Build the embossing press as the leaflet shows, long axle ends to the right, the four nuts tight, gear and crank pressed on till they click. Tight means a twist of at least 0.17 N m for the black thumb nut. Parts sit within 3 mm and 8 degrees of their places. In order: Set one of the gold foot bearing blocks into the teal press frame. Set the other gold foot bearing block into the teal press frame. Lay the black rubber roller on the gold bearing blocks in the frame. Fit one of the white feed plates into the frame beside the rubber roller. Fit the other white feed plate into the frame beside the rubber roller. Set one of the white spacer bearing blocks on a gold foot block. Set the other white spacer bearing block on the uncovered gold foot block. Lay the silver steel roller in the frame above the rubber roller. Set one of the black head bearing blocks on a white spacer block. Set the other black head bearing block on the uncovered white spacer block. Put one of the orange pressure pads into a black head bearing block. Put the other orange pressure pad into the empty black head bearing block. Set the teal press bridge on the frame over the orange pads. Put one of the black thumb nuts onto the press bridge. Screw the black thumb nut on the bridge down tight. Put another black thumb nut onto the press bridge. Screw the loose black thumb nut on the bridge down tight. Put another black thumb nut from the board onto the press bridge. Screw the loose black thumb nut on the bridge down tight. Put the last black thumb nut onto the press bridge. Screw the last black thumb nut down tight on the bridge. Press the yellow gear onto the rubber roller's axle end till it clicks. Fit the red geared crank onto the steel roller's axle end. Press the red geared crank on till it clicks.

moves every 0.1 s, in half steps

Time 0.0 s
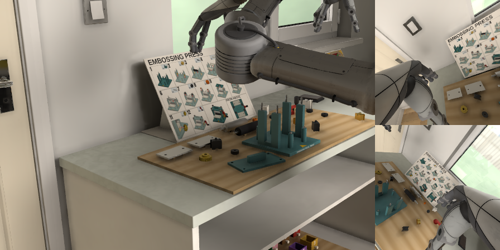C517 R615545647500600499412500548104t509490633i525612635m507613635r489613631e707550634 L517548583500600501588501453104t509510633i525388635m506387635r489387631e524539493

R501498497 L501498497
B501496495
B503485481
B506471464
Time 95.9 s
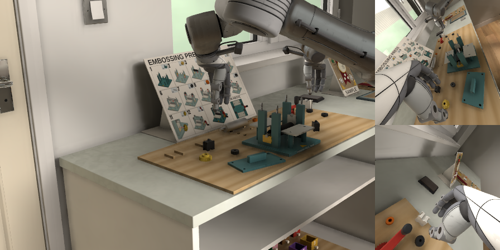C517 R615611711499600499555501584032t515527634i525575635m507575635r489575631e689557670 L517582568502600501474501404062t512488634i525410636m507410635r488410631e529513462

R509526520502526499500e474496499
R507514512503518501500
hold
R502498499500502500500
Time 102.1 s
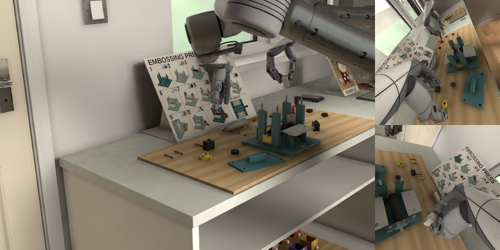C517 R573582640519598498403519514014t516535634i526565635m507566635r489560631e672542666 L517582568502600501474501404062t512488634i525410636m507410635r488410631e529513462

R474500436499462498500t500513496e453498488
R474498439499464498500t500513496
R475498441499464498500t500513496
R477498441501462497500t500513496
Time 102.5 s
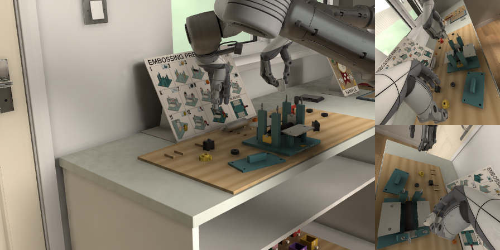C517 R568583628520598503403520489014t516535634i526565635m507566635r489560631e662542663 L516582568502600501474501404062t512488634i525410636m507410635r488410631e529513462

R476498442501462497500t500513496
R473498442501464497500t500513496
R473498442501464497500t500513496
R474498439501462497500t500513496
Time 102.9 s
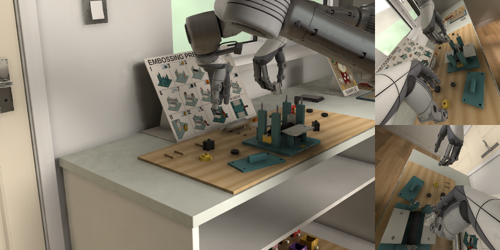C517 R561583615521597510410523463014t516535634i526565635m507566635r489560631e650542658 L516582568502600501474501404062t512488634i525410636m507410635r488410631e529513462

R472496440501462497500t500513496
R476504447501466497500t500513496
R482518457500468500500t500513496
R489530474500476500500t500513496
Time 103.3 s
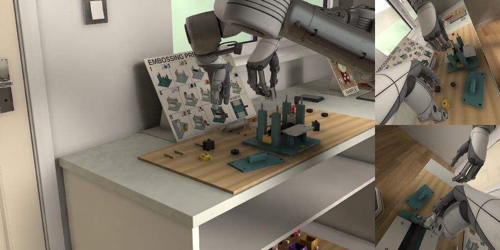C517 R555584603520597516425526440014t516535634i526565635m507566635r489560631e639544652 L516582568502600501474501404062t512488634i525410636m507410635r488410631e529513462

R497538490t500513496
R503530501t500513496
R504512502t500513496
R503502501501500502500t500513496
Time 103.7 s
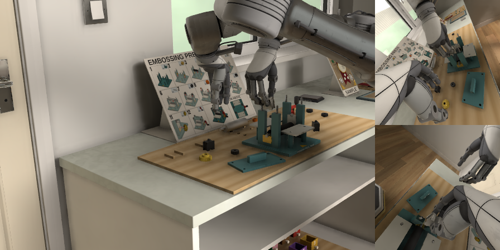C517 R554590601519597518429526434014t516535634i526565635m507566635r489560631e638547652 L516582568502600501474501404062t512488634i525410636m507410635r488410631e529513462

Rt500513496
Rt500513496i498492498
R503502498t500513496
R502510496t500513496e496500498
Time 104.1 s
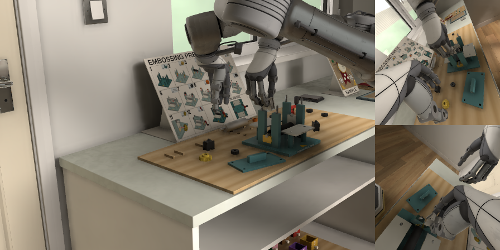C517 R554591601519597518429526434014t516535634i525565636m507566635r489560631e638548652 L516582568502600501474501404062t512488634i525410636m507410635r488410631e529513462

R501514497502500499500t500513496i499492497
R502508499t500513496
R505504501t499513496
R508500502t499513496
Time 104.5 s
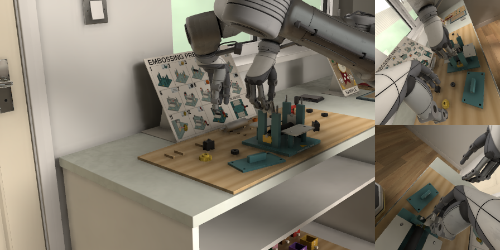C517 R554593600519596519430527434014t516535634i525565635m507566635r489560631e637548652 L516582568502600501474501404062t512488634i525410636m507410635r488410631e529513462

R506498503t499513496
Rt499513496
Rt499512496
Rt499513496
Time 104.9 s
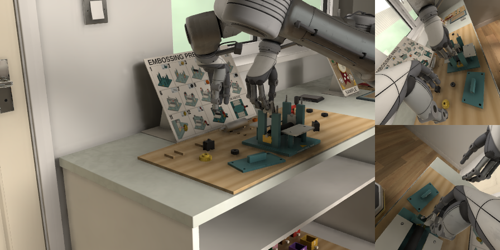C517 R554593601519596519430527434014t516535634i525565635m507566635r489560631e638548652 L516582568502600501474501404062t512488634i525410636m507410635r488410631e529513462

Rt499513496
Rt499513496
Rt499513496
R506500503496500505500t499513496
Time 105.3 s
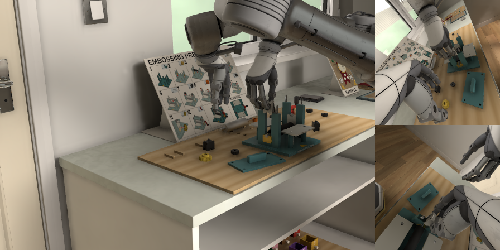C517 R554593601519597518429526434014t516535634i525565635m507566635r489560631e638548652 L516582568502600501474501404062t512488634i525410636m507410635r488410631e529513462

R509504504490500511500t499513496
R510506506486496515500t499513496
R510506508482490517500t499513496
R507510505483484515500t499513496
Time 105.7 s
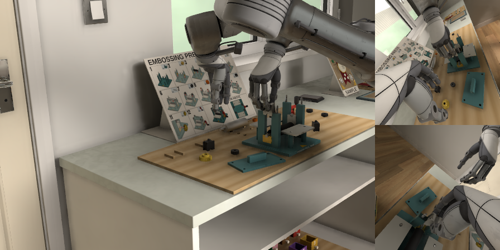C517 R555595602509599509430513430014t516535634i525565635m507566635r489560631e644554657 L517582568502600501474501404062t512488634i525410636m507410635r488410631e529513462

R505514501485482511500t499513496
R504520500492488507500t499513496
R503528498495496503500t499513496
R503534498493502504500t499513496m500497499
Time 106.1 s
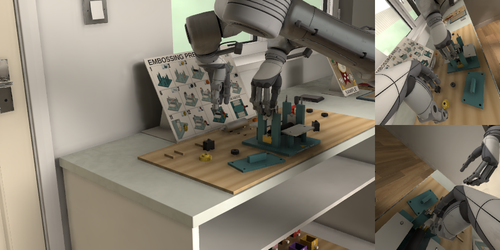C517 R555600602502600502435503424015t516534634i525564635m506564635r489560631e647561658 L517582568502600501474501404062t512488634i525410636m507410635r488410631e529513462

R503536498491504508500t499514496i499493498
R504534500491504508500t499514496
R504528500492504507500t499514496
R503522498t499514496r500498499
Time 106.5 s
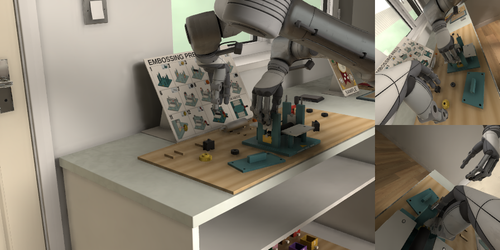C517 R555606602497600497433496426015t516534634i525565635m507565635r489560632e652569660 L517582568502600501474501404062t512488634i525410636m507410635r488410631e529513462

R502516496t499514496
R500512496502500496500t499514496
R500512496506500494500t499514496
R501512497507500496500t499514496
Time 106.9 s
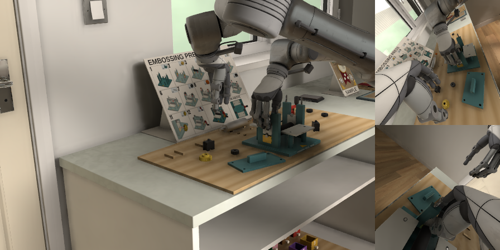C517 R555610602500600499433499426015t516534634i525564635m506564635r489559631e651570659 L517582568502600501474501404062t512488634i525410636m507410635r488410631e529513462

R501512497503500498500t499514496
Rt499514496m500498499
Rt498514496
Rt498514496
Rt498514496
Rt499511497i500495499r500499500
Rt500504499i500498500m500499500
Rt500499500i500501500m500501500r500501500
hold
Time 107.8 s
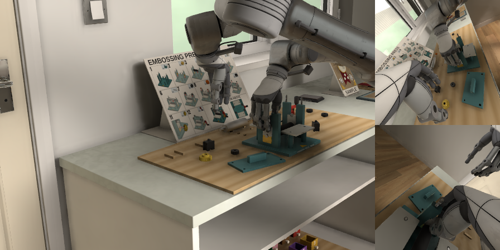C517 R555611602500600500432500426016t516533634i525564636m507564635r489559631e650570659 L517582568502600501474501404062t512488634i525410636m507410635r488410631e529513462

Ri500501500m500502500r500502500
Rt500499500i500501500r500502500
Rt500497500i500503500m500503500r500503500
Rt499494500i500508500m500507500r500508500
Rt499493500r500509500
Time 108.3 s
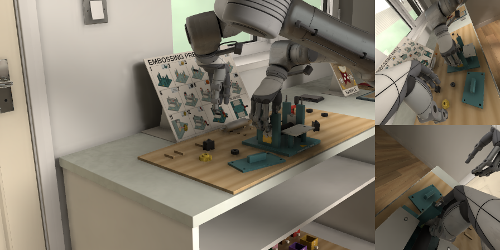C517 R555611601500600500433500426022t515530634i525569635m507569635r489564631e650570659 L516582568502600501474501404062t512488634i525410636m507410635r488410631e529513462

Rr500510500
Rt499494501
Rm500501501r500504500
hold
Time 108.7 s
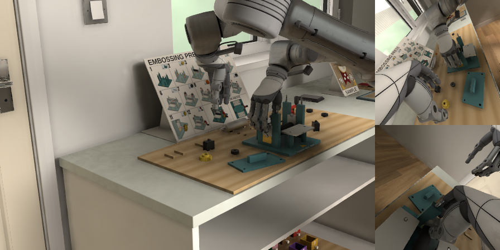C517 R555611601500600500433500426031t515526634i525574636m507573635r489574631e650570659 L516582568502600501474501404062t512488634i525410636m507410635r488410631e529513462

hold
R503498501
R504484500
R504462500500500500500
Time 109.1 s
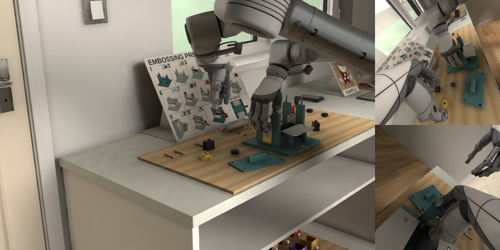C517 R555610601500600500433500426034t514524635i525574636m507574636r489574631e650569659 L516582568502600501474501404062t512488634i525410636m507410635r488410631e529513462

R501436502502498499500t500502500
R499418503502498496500t501504500
R500410507502504496500e486436496
R500418516503512498500t500501500i500502500m500502500r500502500 Le500494507
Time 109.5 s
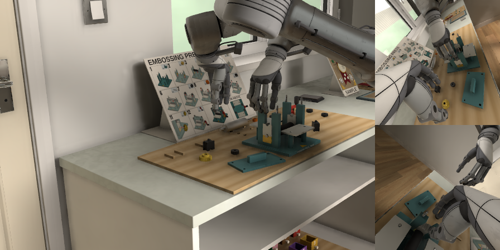C517 R555594602502600502432503427031t515527635i525574636m507574636r489574631e648558659 L516582568502600501474501404062t512488634i525410636m507410635r488410631e529513462

R496446533502522499500t499497500i500505500m500505500r500504500
R489478544500532500500i500504500r500504500
R485494550498536501500
R487494549498536501500
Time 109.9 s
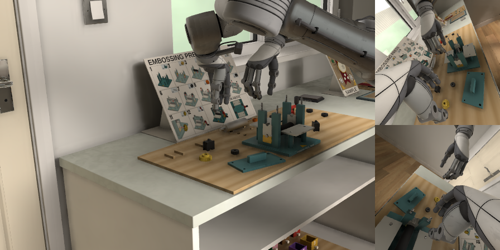C517 R552587611503600501418503443038t514524635i525578636m507578636r489578631e650553660 L516582568502600501474501404062t512488634i525410636m507410635r488410631e529512462

R492496549501536502500
R492496549501536502500
R489498548501536502500
R486502548501536502500
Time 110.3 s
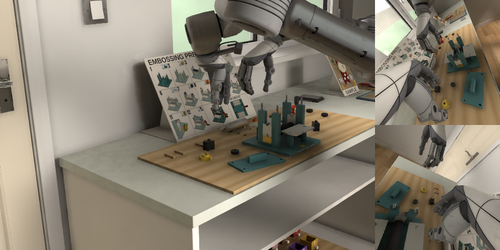C517 R550586621503600500407503464038t514524635i525578636m507579636r489579631e653552661 L517582568502600501474501404062t512488634i525410636m507410635r488410631e529512462

R488506547501536502500
R488508547501536502500
R487508545501536502500
R487512545501536502500
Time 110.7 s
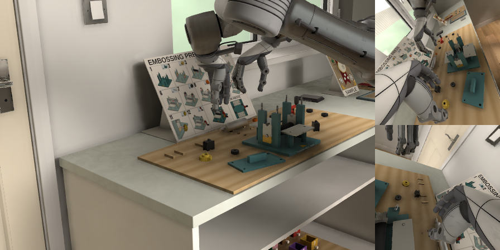C517 R546588632502600499400502495038t514524635i525578636m507579636r489579631e654553661 L516582568502600501474501404062t512488634i525410636m507410635r488410631e529512462

R487518545501536502500
R489520544501536502500
R490524543501536502500e491510496
R491528540503536501500
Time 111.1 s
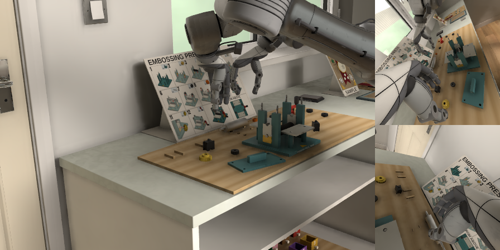C517 R542593642501600498402502522038t514524635i525578636m507579636r489579631e653555661 L516582568502600501474501404062t512488634i525410636m507410635r488410631e529512462

R487532538503536501500
R486540536501536502500
R489544537501536502500
R492550535501536502500
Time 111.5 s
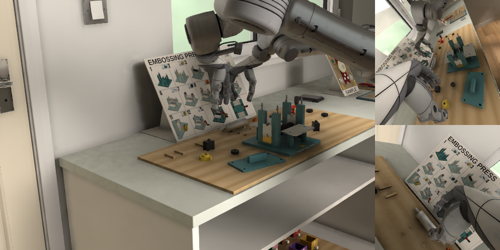C517 R540600650501600498411501545039t514524635i525578636m507579636r489579631e649560659 L516582568502600501474501404062t512488634i525410636m507410635r488410631e529512462

R492556535503536501500
R490556531503534501500
R493548523502526499500e478522485
R495534515500518500500
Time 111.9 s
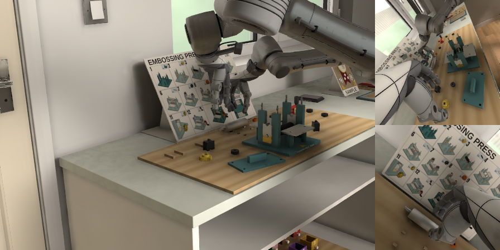C517 R537613658500600499427501568039t514524635i525578636m507579636r489579631e645566657 L516582568502600501474501404062t512488634i525410636m507410635r488410631e529512462

R498516508501510502500
hold
R504500500
hold
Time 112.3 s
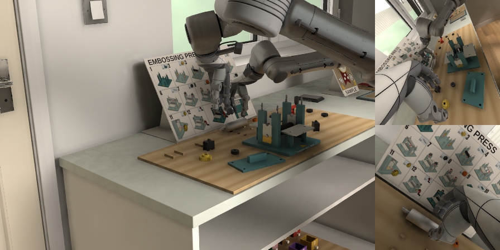C517 R536615659500600499430500571039t514524635i525578636m507579636r489579631e644567656 L516582568502600501474501404062t512488634i525410636m507410635r488410631e530513462

hold
R502498499e498464501
Re492424502
Re488412495
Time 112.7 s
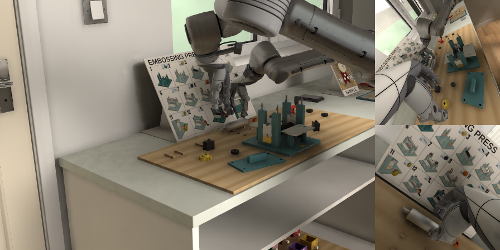C517 R536615659500600500430500571039t514524635i525578636m507579636r489579631e644559656 L516582568502600501474501404062t512488634i525410636m507410635r488410631e529513462

Re487414489
Re483416482
Re478414474
Re474420467
